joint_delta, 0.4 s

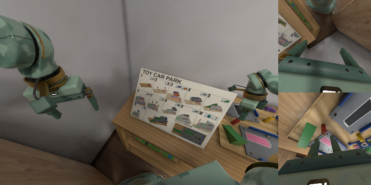R joints 116 100 -119 97 -142 118 -62, 267 -619 90, -33 -12 -94, 35 -94 0, 36. L joints 124 40 -98 124 143 -104 115, 386 138 263, -1 -1 -100, -1 100 -1, 110. Torso joints 277. Base. Head -15 47. Camera 168 -20 533, 67 -17 -73, -25 -97 0

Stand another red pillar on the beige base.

R490474425472574371579500 B500500500
